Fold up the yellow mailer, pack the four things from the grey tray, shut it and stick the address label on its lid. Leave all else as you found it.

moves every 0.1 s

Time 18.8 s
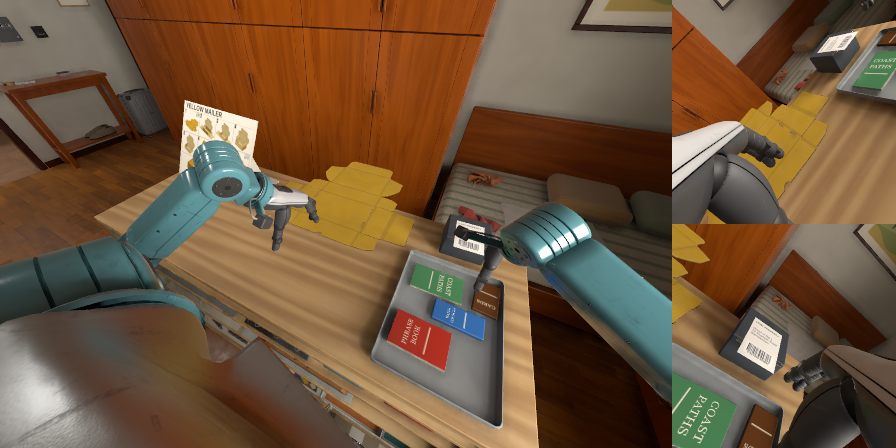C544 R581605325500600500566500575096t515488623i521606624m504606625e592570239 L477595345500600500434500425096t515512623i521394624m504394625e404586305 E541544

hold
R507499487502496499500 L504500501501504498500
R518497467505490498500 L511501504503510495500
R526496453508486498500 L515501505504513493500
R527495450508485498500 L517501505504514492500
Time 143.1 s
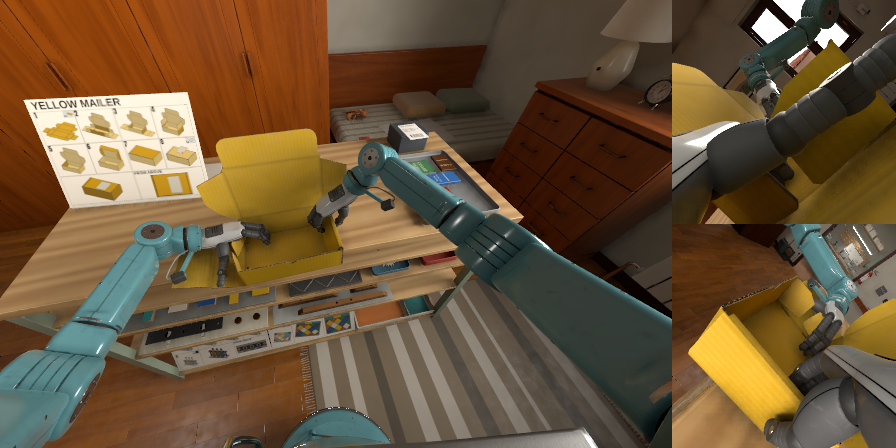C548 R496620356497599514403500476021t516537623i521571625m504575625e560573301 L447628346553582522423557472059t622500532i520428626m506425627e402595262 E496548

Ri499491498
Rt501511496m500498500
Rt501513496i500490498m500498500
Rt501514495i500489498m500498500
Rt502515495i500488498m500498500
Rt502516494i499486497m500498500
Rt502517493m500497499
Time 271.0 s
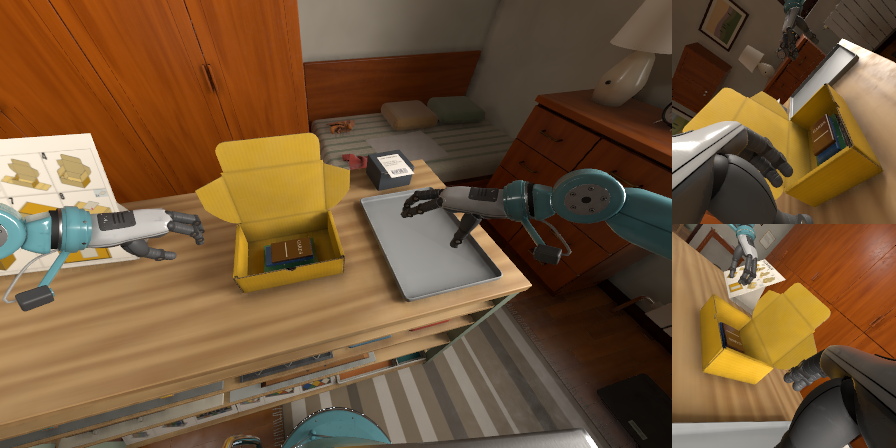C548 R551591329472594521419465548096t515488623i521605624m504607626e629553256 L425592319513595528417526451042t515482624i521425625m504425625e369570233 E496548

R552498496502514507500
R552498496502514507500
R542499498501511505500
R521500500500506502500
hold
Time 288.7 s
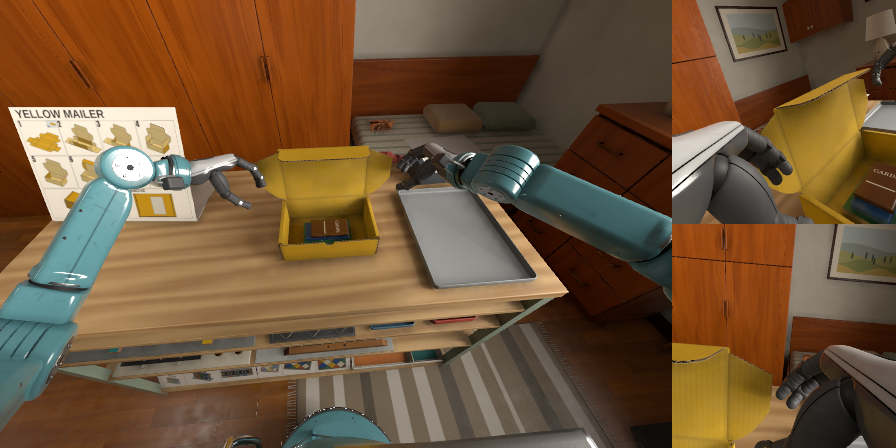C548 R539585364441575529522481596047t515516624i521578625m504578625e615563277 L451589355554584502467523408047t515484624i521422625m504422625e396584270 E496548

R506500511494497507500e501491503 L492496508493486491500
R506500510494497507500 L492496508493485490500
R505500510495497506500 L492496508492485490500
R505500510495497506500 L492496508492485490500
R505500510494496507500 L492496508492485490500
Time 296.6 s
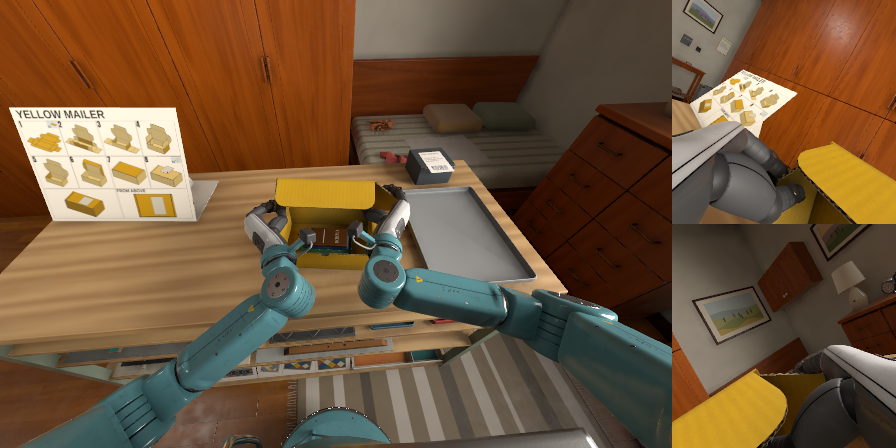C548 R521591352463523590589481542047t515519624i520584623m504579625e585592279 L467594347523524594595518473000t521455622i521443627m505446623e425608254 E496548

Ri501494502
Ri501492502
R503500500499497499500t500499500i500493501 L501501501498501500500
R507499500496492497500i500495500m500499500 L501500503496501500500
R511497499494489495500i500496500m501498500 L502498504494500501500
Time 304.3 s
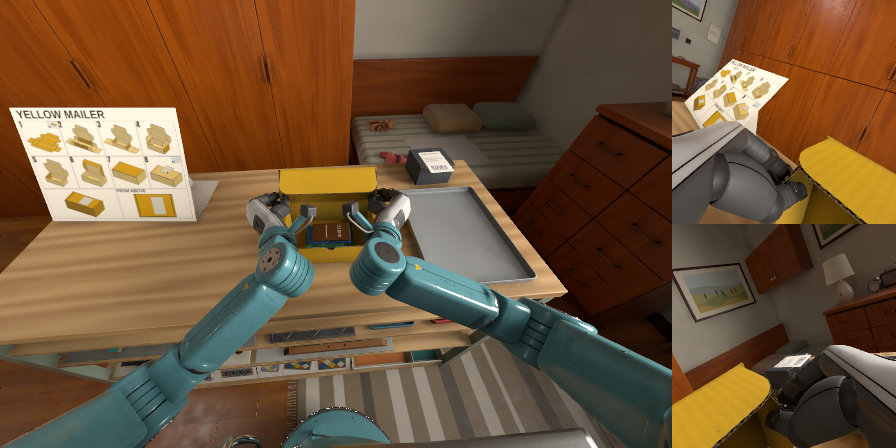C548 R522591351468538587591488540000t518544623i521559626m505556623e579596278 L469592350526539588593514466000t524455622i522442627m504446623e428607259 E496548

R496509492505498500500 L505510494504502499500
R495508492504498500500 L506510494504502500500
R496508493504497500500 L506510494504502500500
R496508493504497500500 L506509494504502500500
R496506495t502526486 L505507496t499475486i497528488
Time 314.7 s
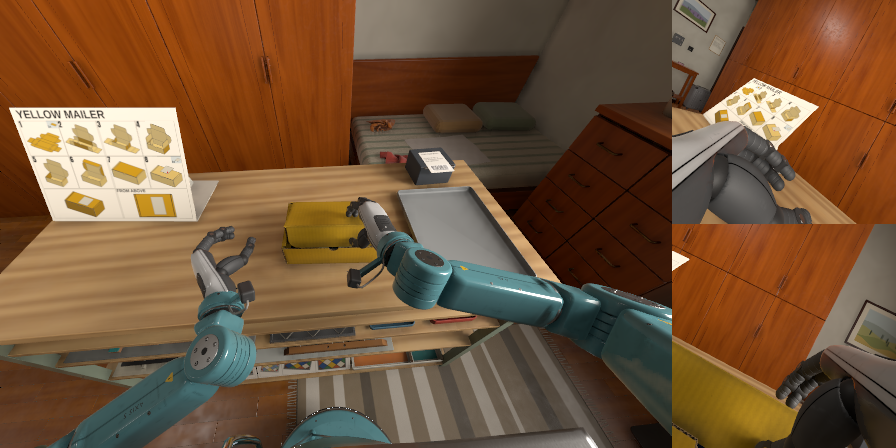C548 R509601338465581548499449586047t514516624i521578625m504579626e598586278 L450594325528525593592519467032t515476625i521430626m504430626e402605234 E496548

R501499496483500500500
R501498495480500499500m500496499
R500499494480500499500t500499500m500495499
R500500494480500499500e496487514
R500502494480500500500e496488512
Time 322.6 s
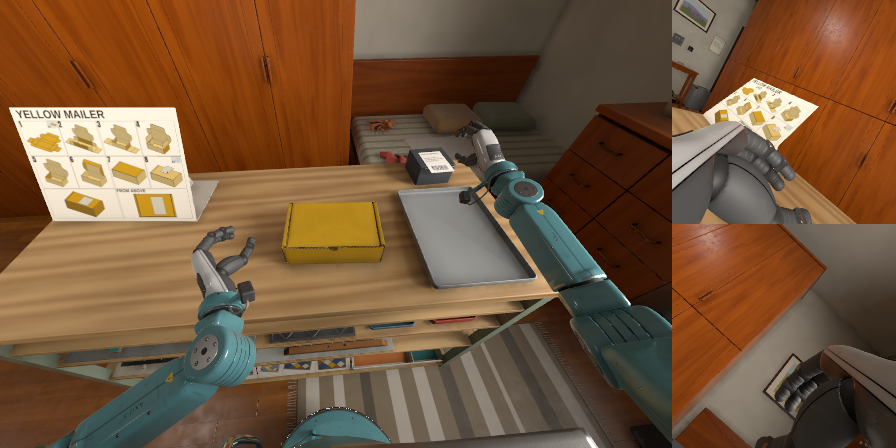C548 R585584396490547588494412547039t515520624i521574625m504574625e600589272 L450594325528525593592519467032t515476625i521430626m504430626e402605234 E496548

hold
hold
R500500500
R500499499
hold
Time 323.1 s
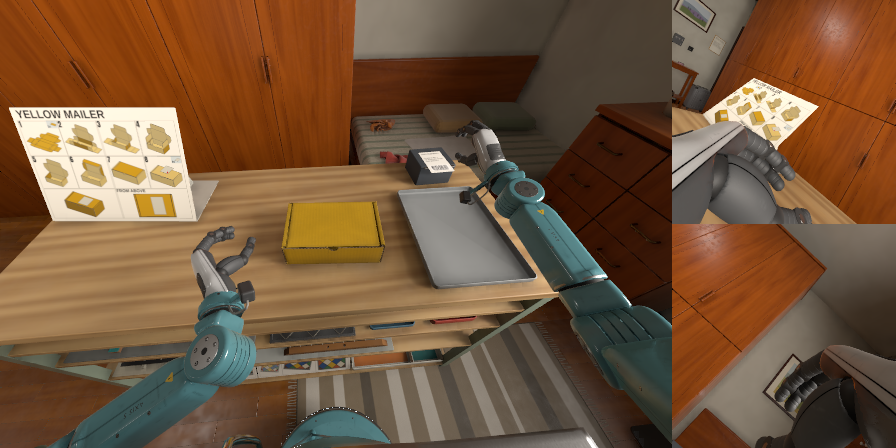C548 R585583395490547588494412546039t515520624i521574625m504574625e600589272 L450594325528525593592519467032t515476625i521430626m504430626e402605234 E496548

hold
hold
R500519497
R501539493e450537493
R501550492e443535495
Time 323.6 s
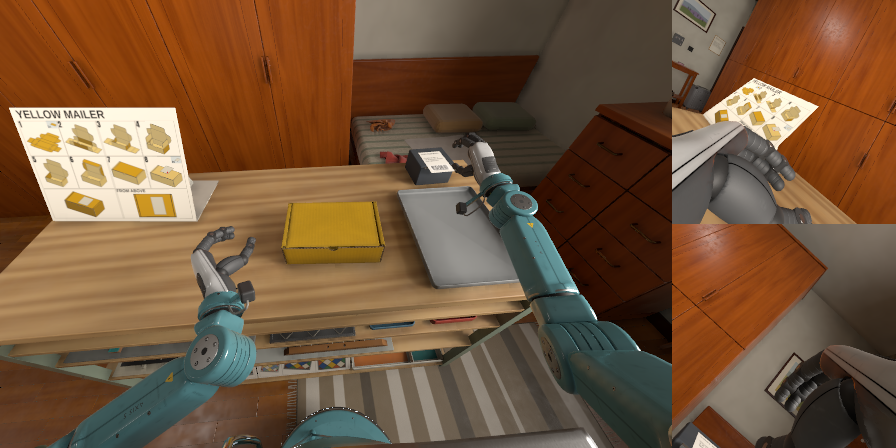C548 R585593394489547588494412546039t515520624i521574625m504574625e590596270 L450594325528525593592519467032t515476625i521430626m504430626e402605234 E496548

R501547496
R500536505
R498525513
R497514517
R498507517
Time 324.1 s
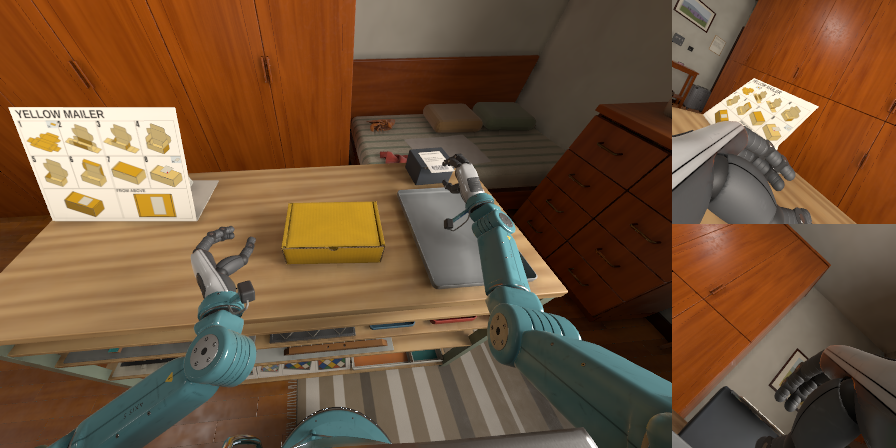C548 R584608398489546588494411546039t515520624i521574625m504574625e574598277 L450594325528525593592519467032t515476625i521430626m504430626e402605234 E496548

R498502517
R498500515
R499499509
R500500503
hold
hold
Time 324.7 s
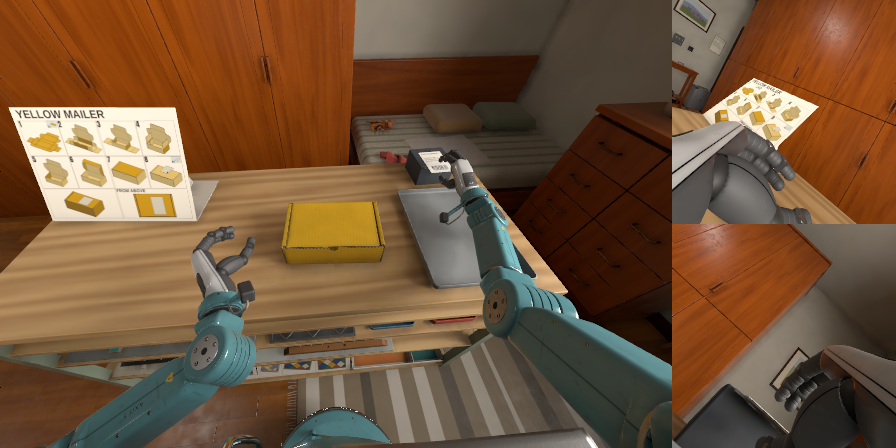C548 R584608403489547588494412546039t515520624i521574625m504574625e573592284 L450594325528525593592519467032t515476625i521430626m504430626e402605234 E496548

Rt500503500i500498500m500497500
Rt500505500i500495500m500495500
Rm500495500
Rt500504500i500495500m500495500
Rt500504500i500495500m500495500
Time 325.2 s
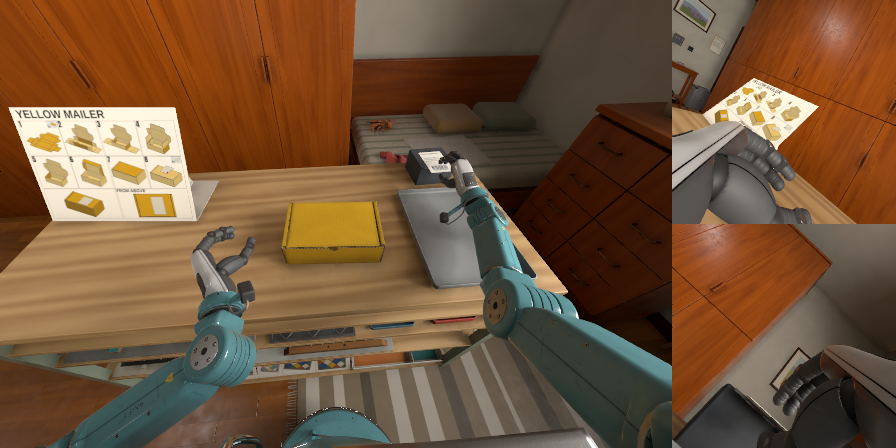C548 R584608403490547588494412546028t515525624i521568625m504568625e573592284 L450594325528525593592519467032t515476625i521430626m504430626e402605234 E496548

Ri500495500m500495500
Rt500504500i500495500m500495500
Rt500504500i500495500m500495500
Rt500504500i500495500m500495500
Rt500504500i500495500m500495500
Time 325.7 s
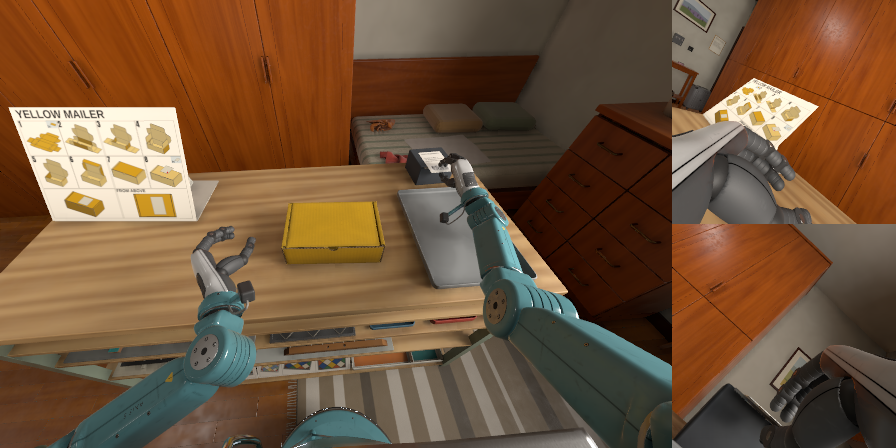C548 R584608403490547588494412546014t515531624i521560625m504560625e573593284 L450594325528525593592519467032t515476625i521430626m504430626e402605234 E496548

Rt500504500i500495500m500495500
Rt500504500i500495500m500495500
Rt500504500i500495500m500495500
Rt500504500i500495500m500495500
Rt499504500i500495500
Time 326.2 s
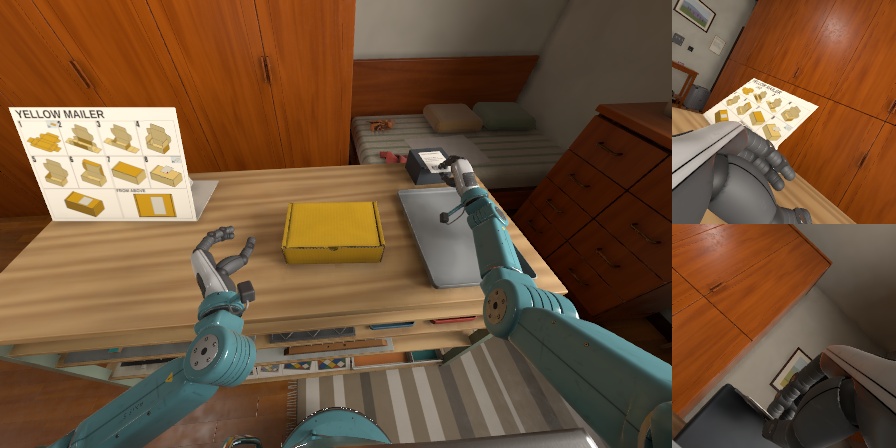C548 R584608403489547588494412546002t516536625i521553626m504553626e573593284 L450594325528525593592519467032t515476625i521430626m504430626e402605234 E496548

Rt500501500i500498500m500499500
Rt500507498i500496498m500497498
Rt501513495i499493496m500495497
Rt502517494i499492496m500494497
Ri499491495
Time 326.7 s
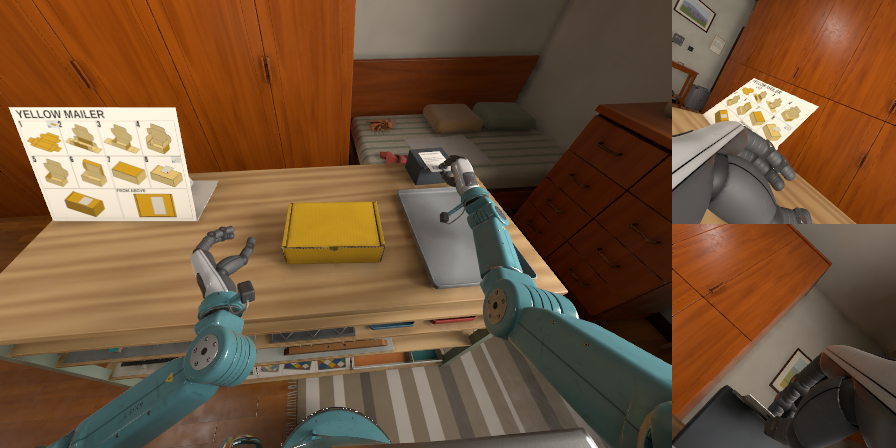C548 R584608403490546588494411546000t515539624i520552625m504552625e573592284 L450594325528525593592519467032t515476625i521430626m504430626e402605234 E496548

Rt502513495
Rm501494497
hold
R500502500
R500498500t501511496
R500493499
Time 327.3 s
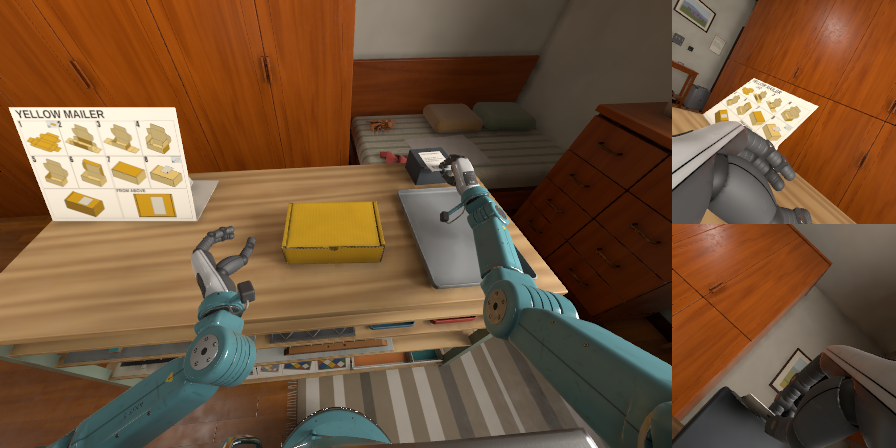C548 R584607403490547588494412546000t516540623i520551625m505552625e573593284 L450594325528525593592519467032t515476625i521430626m504430626e402605234 E496548

R501487497
R501482495
R502474491
R502467489
R501464487
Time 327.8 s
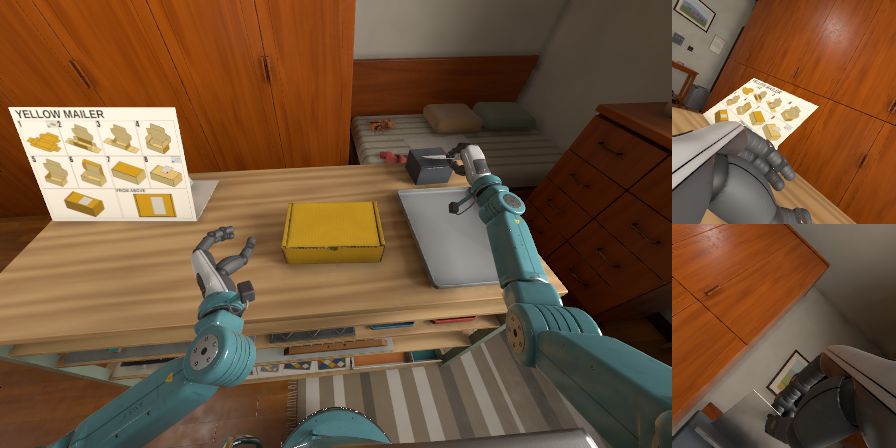C548 R585594399490547588494412547000t516540623i520551625m505551625e580596277 L450594325528525593592519467032t515476625i521430626m504430626e402605234 E496548

R501463488
R500467489
R500481493
hold
hold
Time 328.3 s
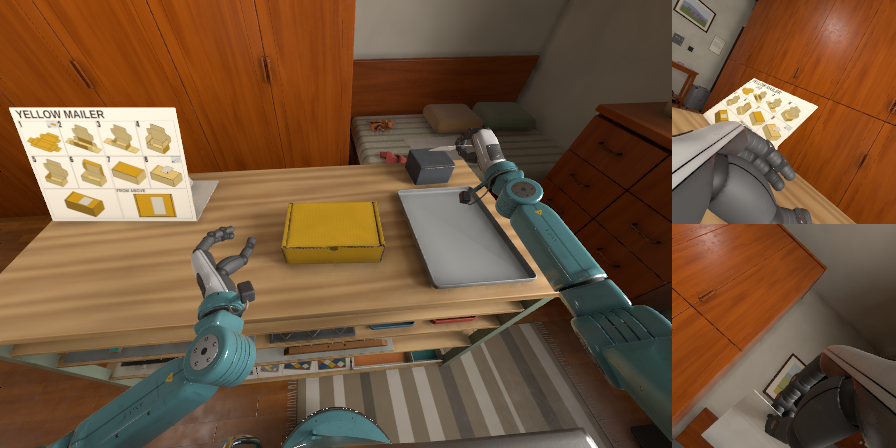C548 R585583396490547588494412547000t516540623i520551625m505551625e600589272 L450594325528525593592520467032t515476625i521430626m504430626e402605234 E496548

hold
R490497494 L497497503500506505500t500496500i500505500m500504500
R480497487501501500500 L493495506500512510500t500495500i500507500m500506500
R476497484500502501500e522483494 L491495507500515512500t500495500i500507500m500506500
R475499484500502501500e515487496 L492495507500515512500t500495500i500507500m500506500
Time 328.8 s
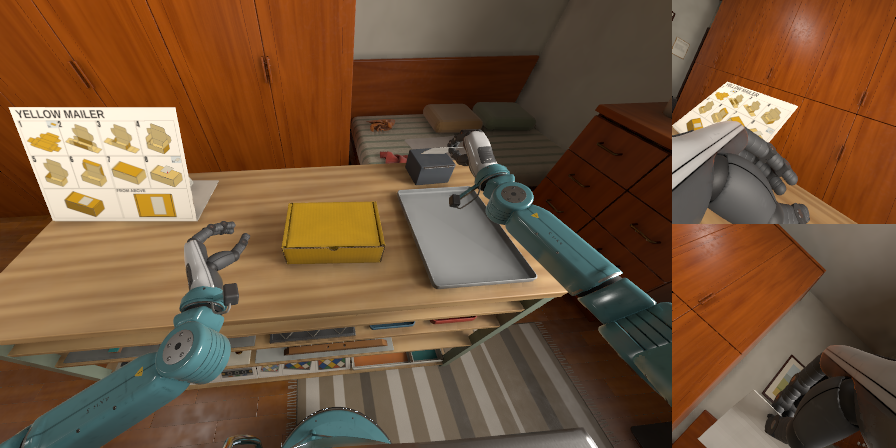C548 R577582391491546588496411546000t516540623i520551625m505550625e606584270 L448592327539529587582532452020t515471625i521437626m504436626e392599235 E496548

R477498485500502500500e509493497 L492494508500515512500t500495500m500505500
R476498485 L492494508500515513500t500495500
R475497485499501500500 L492495507500515513500t500493498i499505498m500503499
R476497484499502500500 L492495507500515512500t500498500i500500499m500501500
R476498484500502500500 L492495508500515512500i500499500
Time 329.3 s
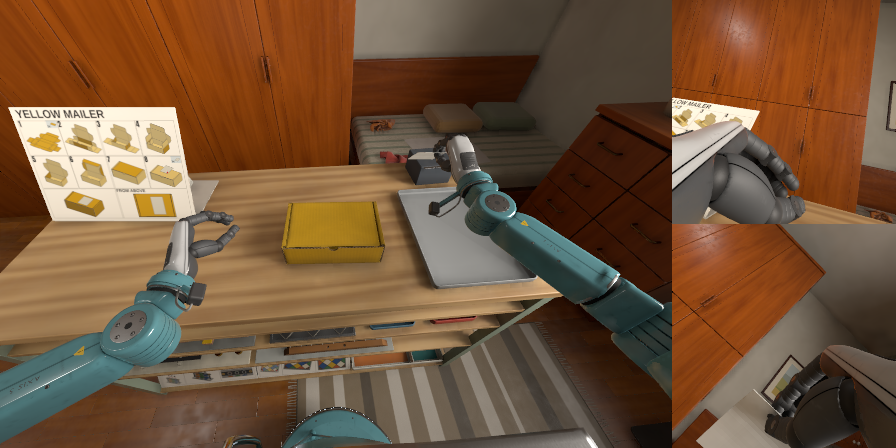C548 R564581382494547588497412547000t516540623i520551625m505550625e609583268 L445590331554540574557548433008t516465624i521442625m504441625e376582236 E496548

R476498485 L492494508500515512500
R476497486500501500500 L493494508500515512500
R477496485500502500500e494504502 L493495508500515512500
R476497484e493504503 L493494508500515512500
R476497485500502500500 L493494508500515512500
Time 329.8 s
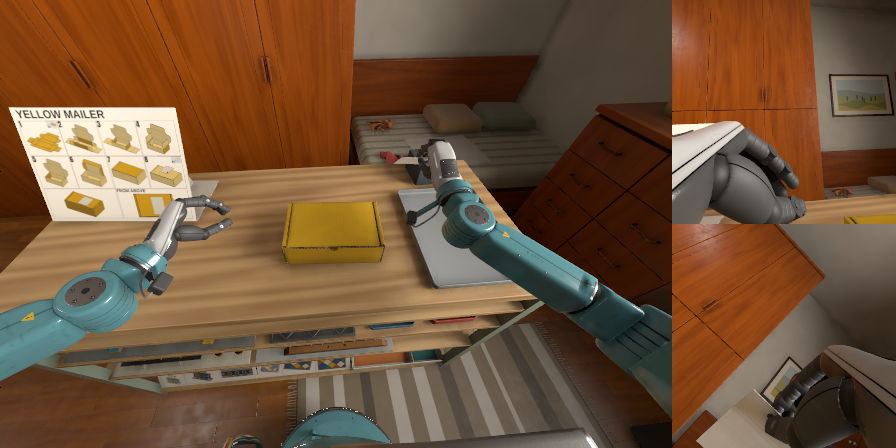C548 R551579374496547588499412547000t516540623i520551625m505550625e606586269 L441587335562553558524558422010t515465625i521441625m504441626e368567237 E496548

R476498485 L494494508500514512500
R476498485500501500500 L495495508500514513500
R476499485500501500500 L499497508500515513500
R476499485 L503498509500515512500
R477499486e487508503 L508499509500514511500
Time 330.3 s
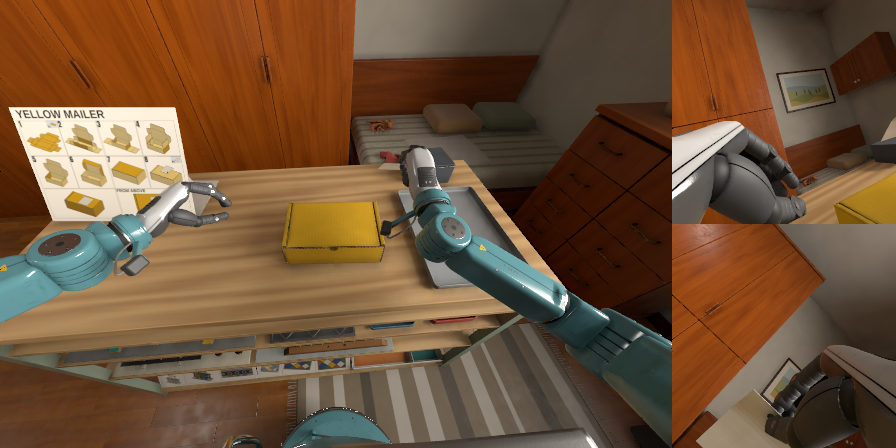C548 R538578366498547588500412547000t516540623i520551625m505550625e599591270 L441586339562567542489560421010t515465625i521441625m504441626e366557242 E496548

R478500486500501500500e487507503 L512500509500514511500
R478501486 L514501509500514512500
R477501485 L515502509500514512500
R477502484 L516502509500515512500
R477502485 L516503509500515513500
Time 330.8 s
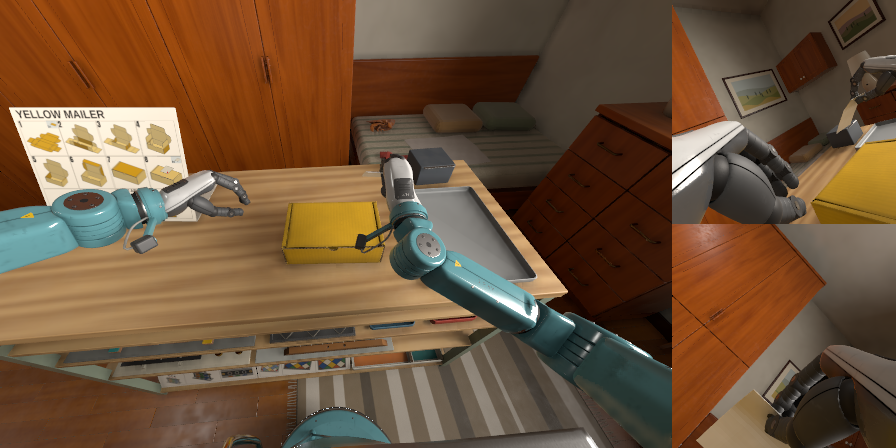C548 R526579359499547588500412547000t516540623i520551625m505550625e591596271 L449588343555579526456554428010t515465625i521441625m504441626e369545257 E496548

R477502485 L516503509500514513500
R476502484e483508501 L516503510500514513500
R475502484 L516502510500515512500
R476502485 L517502510500515512500e519488526
R476502485 L517502509500515513500
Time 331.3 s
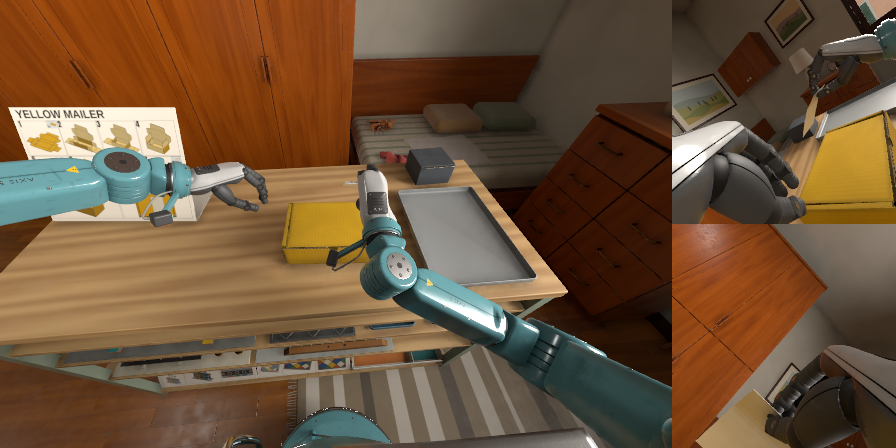C548 R513580350499547588500412547000t516540623i520551625m505550625e580601270 L457589347541590513427541445010t515465625i521441625m504441626e379535272 E496548

R476502484 L517503509500514513500
R476502485 L517503509500514512500
R477502485 L517503509500515512500
R477502485 L518503509501515512500
R478502486e481504499 L518503508501514512500
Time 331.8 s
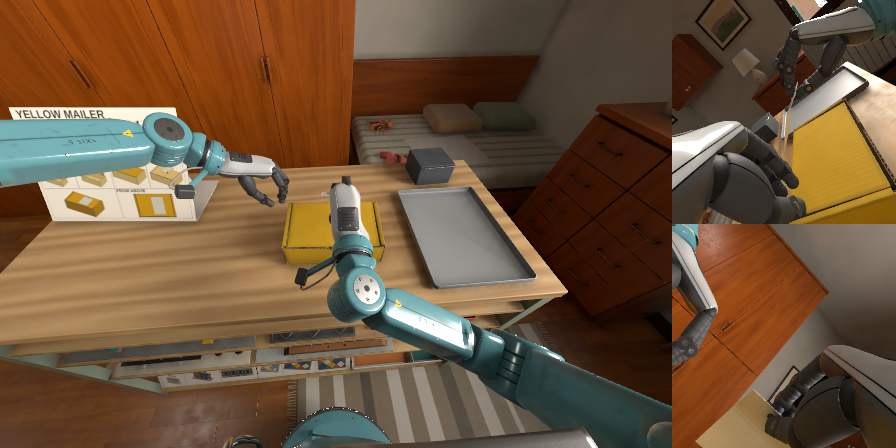C548 R501581342499547588500412547000t516540623i520551625m505550625e569605268 L466591352522597505408522468010t515465625i521441625m504441626e393530286 E496548

R484501490 L512502506500509508500
L505501503500504504500
L500500500
hold
R501501501
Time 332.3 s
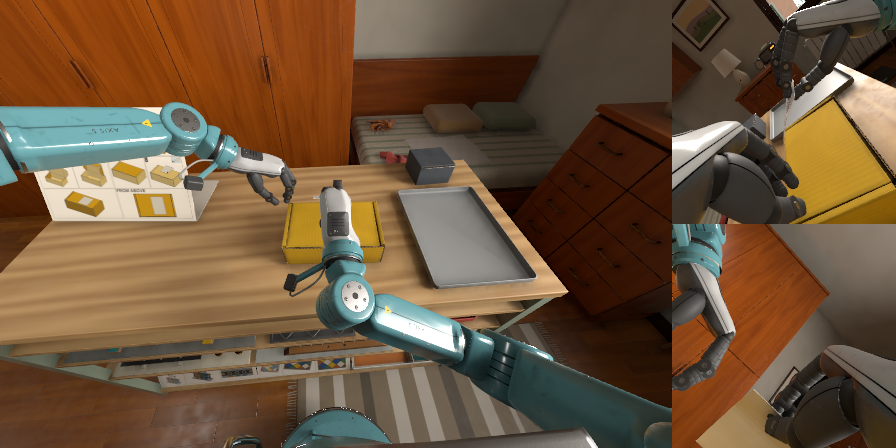C548 R498581341499547588500412547000t516540623i520551625m505550625e565605269 L467592353516599504405517474010t515465625i521441625m504441626e399528290 E496548

R501512508500500499500
R501525516
R501526513
R500519505
R499514496
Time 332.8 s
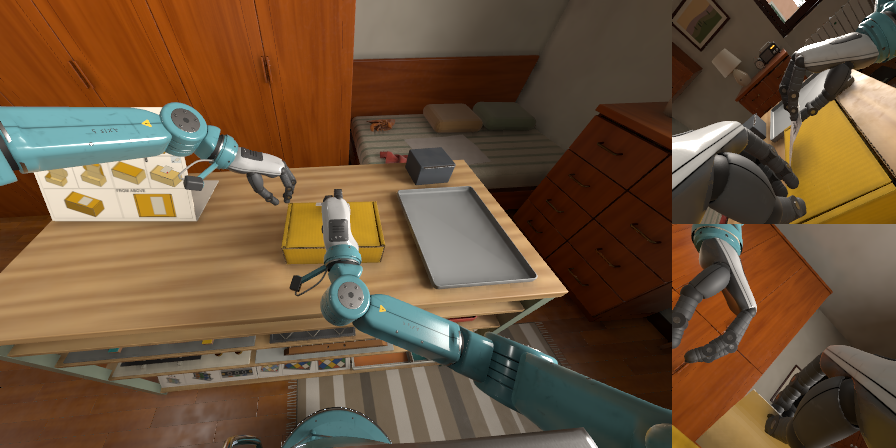C548 R498591345499547588499412547000t516540623i520551625m505550625e567606267 L467592353517599504405517474010t515465625i521441625m504441626e399528290 E496548

R500513491
R500515490e505502494
R500516491
R500515492
R500516492
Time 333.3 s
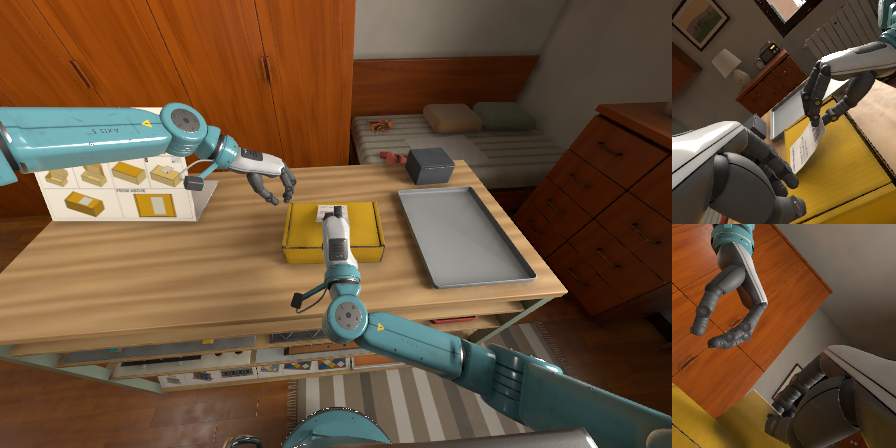C548 R498599340499547588500412547000t516540623i520551624m505550625e568607264 L467592353517599504405517474010t515465625i521441625m504441626e399528290 E496548

R500517494
R500517495
R500512497
hold
R500501500
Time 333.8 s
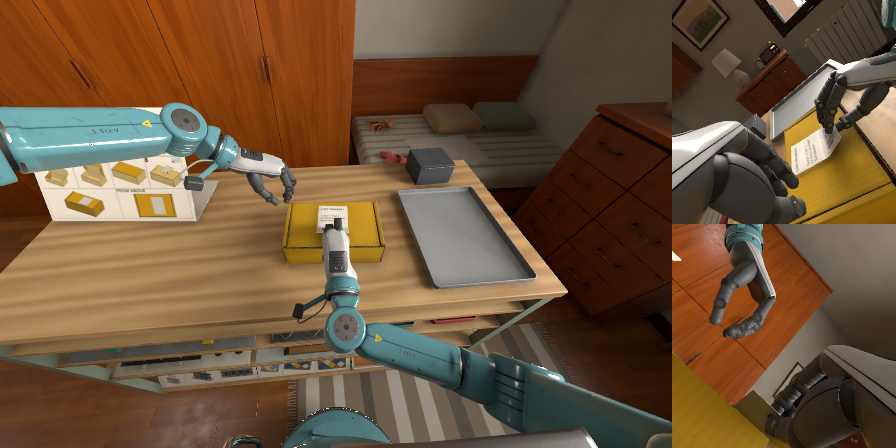C548 R498605339499547588499412547000t516540623i520551625m505550625e568608261 L467592353517599504405517474010t515465625i521441625m504441626e399528290 E496548

hold
L501500500
L515505499
L532511497
L543514495
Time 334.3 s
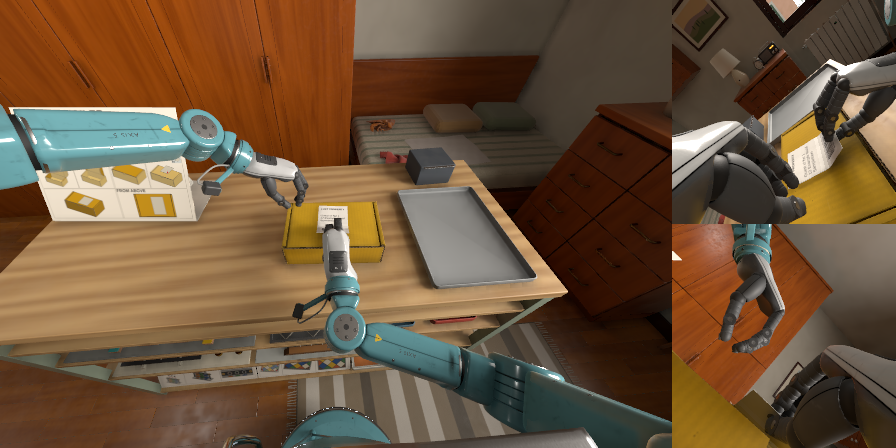C548 R498605339499547588499412547000t516540623i520551625m505550625e568608261 L476595352517599504405517474010t515465625i521441625m504441626e402529292 E496548

L544514495
L540513496
L534513497
L524512498
L515512499
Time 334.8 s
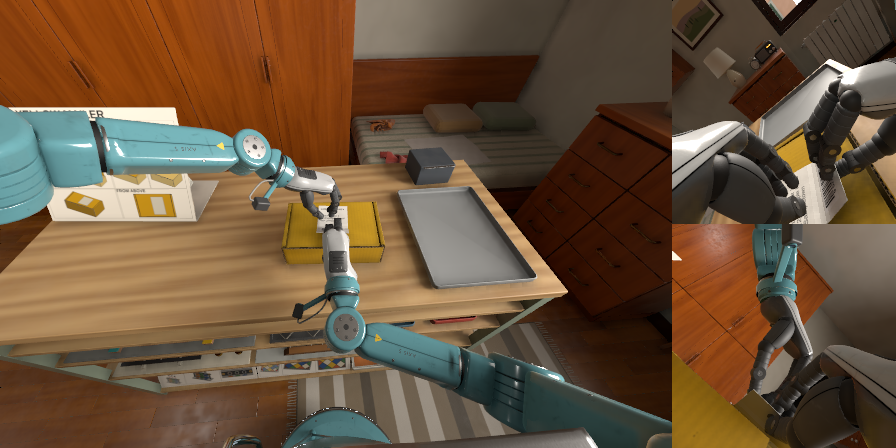C548 R498605339499547588499412547000t516540623i520551625m505550625e568608261 L494602350516599504405517474010t515465625i521441625m504441626e415531297 E496548

L508511500
L506511500
L505510500
L505510500
L503507500
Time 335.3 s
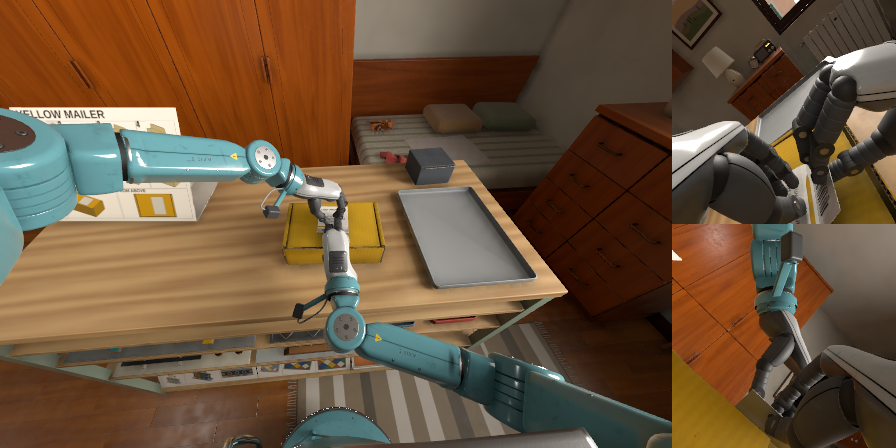C548 R498605339499547588499412547000t516540623i520551624m505550625e568609261 L497606350517598505405517474010t516466625i521441625m504441626e418534299 E496548

Lt499501500
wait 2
L501507499
L502510500
L502512500
L502514499t498500500
L502515499
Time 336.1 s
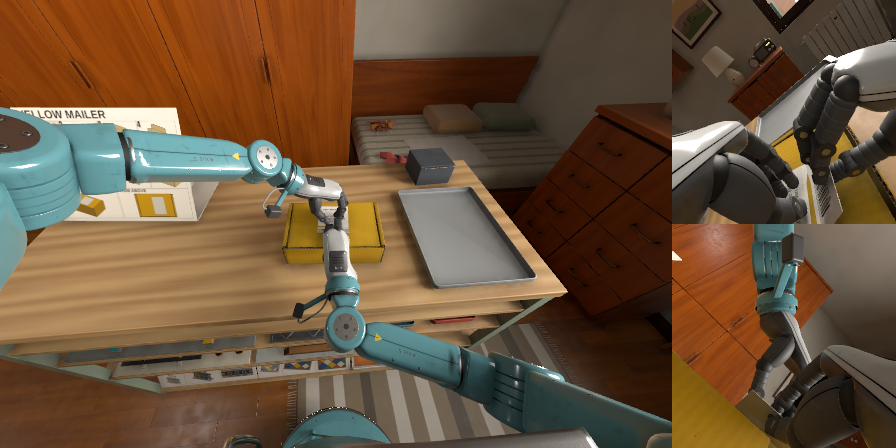C548 R498605339500547588499412547000t516540623i520551624m505550625e569609262 L497606351516599505405517473011t516466624i521441625m504441626e419534299 E496548

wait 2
R501499500t500507497i500496498m500497498 L502515499
R501498500t500501500i500499500m500499500 L502516499t497500500
R501497500t500499500i500501500m500501500 L502516499500501499500
Rt500499500i500502500m500502500
R500498497t500499499i500503500m500503500
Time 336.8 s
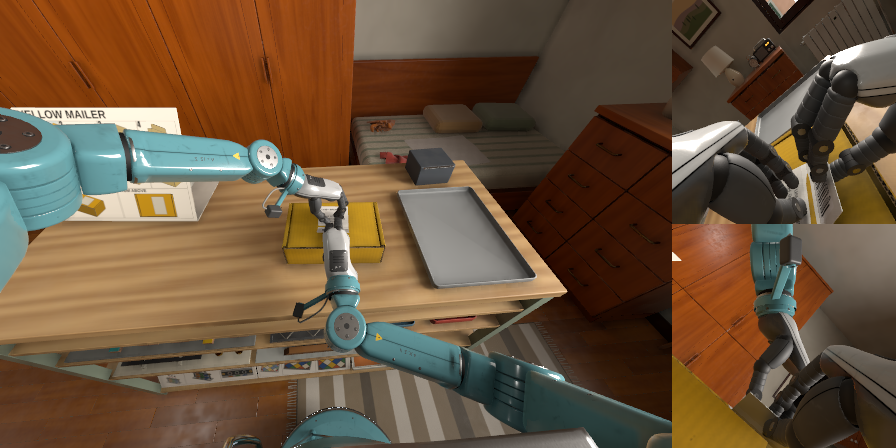C548 R498605339499547588499412547000t516536624i520551624m505551625e569608262 L497606351516599504405517473011t516466624i521441625m504441626e419534300 E496548

R500498493t500499499i500504500m500503500 Lt496499501
R500497490t499497499i500507500m500508500
R500497487t499498499i500507501m500508500
R501497483t499498499 L502516499
R499498480i501503501 Lt492503501
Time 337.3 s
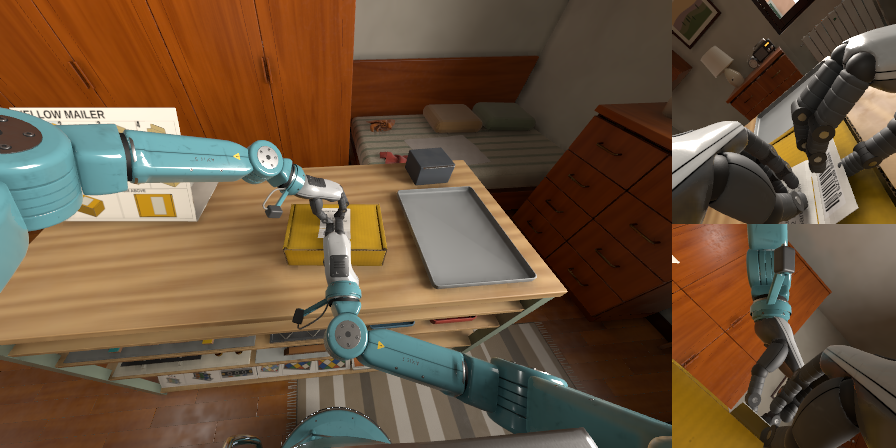C548 R499604335500546589499411546016t515529625i520560625m505560625e569609259 L498606350517599504405517474006t521461624i521441625m504441626e419535299 E496548

R498498478 Lt489505501
R499498480t500501499e503502493 L499514501t488510502
R498498485t500502499m499501500 L498515501t486512502
R498498490 Lt485515503
Rt500502501 L498515502t485517503m500499500
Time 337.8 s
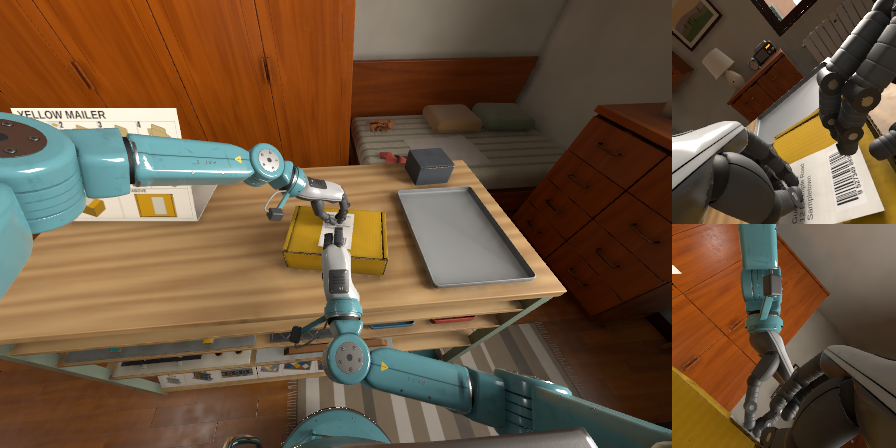C548 R498603328499546589499411546017t515529624i521561626m504562625e570610257 L499607350518598504405518474000t518456622i521441625m504441625e419536300 E496548

Rt500503501 L497516503t486519503m501498500
L497517502t487522504
L497517501t488524504
Lt488527504m500499501
Lt489529504
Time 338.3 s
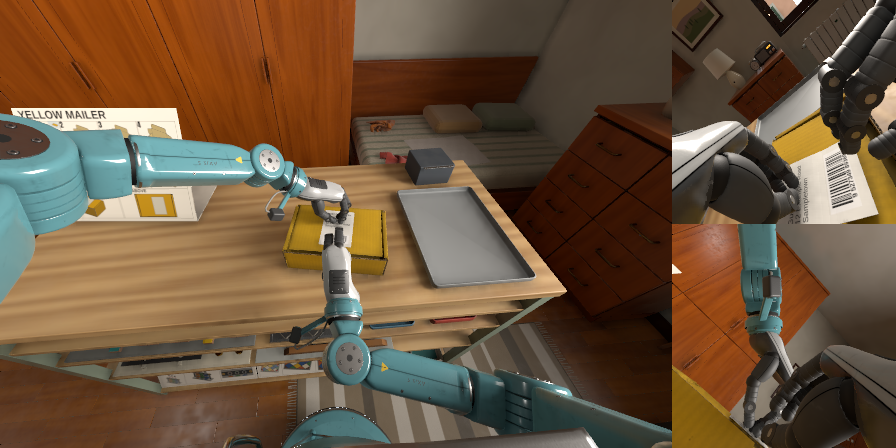C548 R498603328499547588499412547014t515532625i521561626m504562625e570610257 L499607350518598505405519474001t515456621i521441625m505440625e420536300 E496548

L496518501t489530504
R500501504 Lt494522505i500501500
R499502505 Lt499507503i500504499m500501500
Lt501499501i499508498m500503499
L496518501t501495499i499509497m500504499
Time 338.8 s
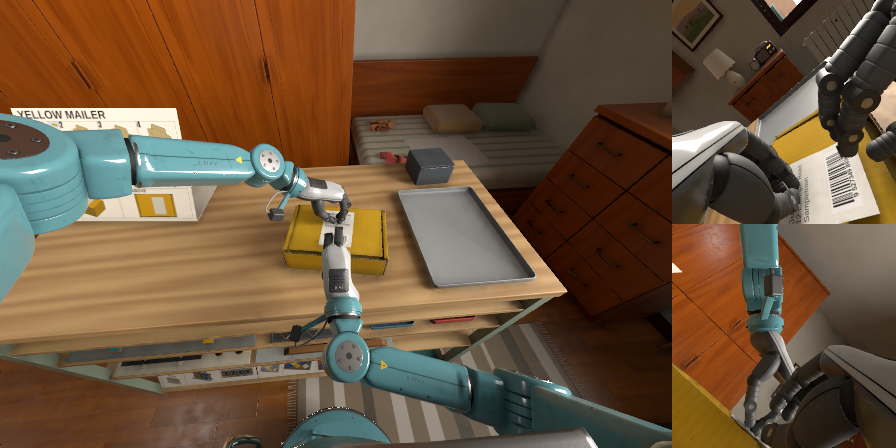C548 R498603328499547588499412547014t515532625i521561626m504562625e570610257 L499607351518598505405519474000t516456621i521444625m505440624e419536300 E496548

Lt500497499m500504499
Lt500499500i500504498
R502500502 Lt500504502i500501500m500501501
R507496501 L498516502499502502500t499506503i500499500
R513493500 L500515503499503502500m500500501
